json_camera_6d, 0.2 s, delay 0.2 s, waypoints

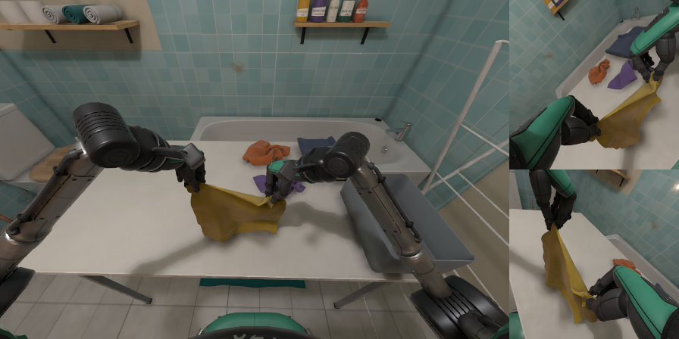R 47 71 454, -18 79 59, -50 -59 64, 0, tips 17 40 124, 22 55 127, 1 51 125, -13 47 122, -28 49 109. L -137 41 417, 1 75 66, -27 64 -72, 0, tips 15 -45 125, 22 -54 127, 5 -52 127, -13 -47 122, -28 -49 109. Base. Head 0 41. Camera 572, 0 -71 -70
{"right": {"position": [0.047, 0.071, 0.454], "rotation": [-0.847, 0.179, -0.501, -0.501, -0.585, 0.637], "gripper": 0.000, "thumb": [0.017, 0.040, 0.124], "index": [0.022, 0.055, 0.127], "middle": [0.001, 0.051, 0.125], "ring": [-0.013, 0.047, 0.122], "little": [-0.028, 0.049, 0.109]}, "left": {"position": [-0.137, 0.041, 0.417], "rotation": [0.962, 0.174, -0.209, -0.272, 0.637, -0.721], "gripper": 0.000, "thumb": [0.015, -0.045, 0.125], "index": [0.022, -0.054, 0.127], "middle": [0.005, -0.052, 0.127], "ring": [-0.013, -0.047, 0.122], "little": [-0.028, -0.049, 0.109]}, "base": [0.000, 0.000, 0.000], "head": [-0.001, 0.721]}

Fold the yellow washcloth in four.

{"right": {"position": [0.047, 0.075, 0.455], "rotation": [-0.847, 0.170, -0.504, -0.501, -0.574, 0.648], "gripper": 0.000, "thumb": [0.022, 0.080, 0.099], "index": [0.018, 0.025, 0.112], "middle": [0.005, 0.040, 0.118], "ring": [-0.013, 0.048, 0.122], "little": [-0.027, 0.050, 0.109]}, "left": {"position": [-0.138, 0.045, 0.419], "rotation": [0.962, 0.171, -0.213, -0.273, 0.624, -0.732], "gripper": 0.000, "thumb": [0.021, -0.090, 0.097], "index": [0.018, -0.025, 0.111], "middle": [0.005, -0.037, 0.118], "ring": [-0.013, -0.047, 0.121], "little": [-0.028, -0.050, 0.109]}, "base": [0.000, 0.000, 0.000], "head": [-0.002, 0.722]}
